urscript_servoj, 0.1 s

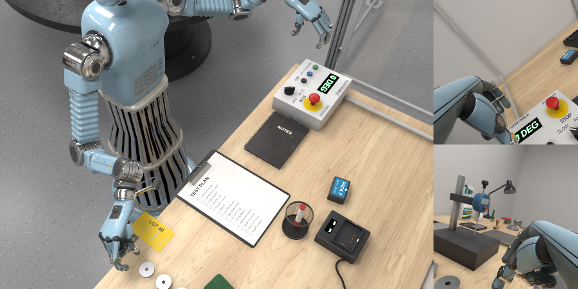R joints 7 23 18 117 -25 -75 73, 483 -516 81, 52 -13 -85, 23 -93 28, 15, tips 18 61 128, 16 116 127, 7 69 81, -10 63 71, -20 61 62. L joints 29 59 24 114 57 -99 14, 502 389 253, 0 0 -100, -100 0 0, 84, tips 16 -39 127, 25 -139 128, 6 -139 127, -11 -140 122, -28 -143 106. Torso joints 425. Camera 932 -711 1189, -35 47 -81, 81 59 -1
servoj([0.1143, 0.4061, 0.3085, 2.0424, -0.4441, -1.3102, 1.2689]) # right
rq_move(219) # right
set_thumb([0.018, 0.061, 0.128]) # right
set_index([0.016, 0.116, 0.127]) # right
set_middle([0.007, 0.069, 0.081]) # right
set_ring([-0.010, 0.063, 0.071]) # right
set_little([-0.020, 0.061, 0.062]) # right
servoj([0.5022, 1.0238, 0.4236, 1.9830, 1.0026, -1.7303, 0.2517]) # left
rq_move(57) # left
set_thumb([0.016, -0.039, 0.127]) # left
set_index([0.025, -0.139, 0.128]) # left
set_middle([0.006, -0.139, 0.127]) # left
set_ring([-0.011, -0.140, 0.122]) # left
set_little([-0.028, -0.143, 0.106]) # left
set_torso([0.425])

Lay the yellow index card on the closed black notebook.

servoj([-0.1524, 0.3949, 0.3875, 2.1662, -0.2953, -1.0400, 1.3454]) # right
rq_move(224) # right
set_thumb([0.016, 0.062, 0.127]) # right
set_index([0.017, 0.113, 0.127]) # right
set_middle([0.007, 0.069, 0.080]) # right
set_ring([-0.010, 0.063, 0.070]) # right
set_little([-0.020, 0.060, 0.062]) # right
servoj([0.5019, 1.0243, 0.4243, 1.9834, 1.0016, -1.7300, 0.2514]) # left
set_thumb([0.016, -0.038, 0.127]) # left
set_index([0.025, -0.140, 0.128]) # left
set_middle([0.006, -0.140, 0.127]) # left
set_ring([-0.011, -0.141, 0.122]) # left
set_little([-0.028, -0.142, 0.107]) # left
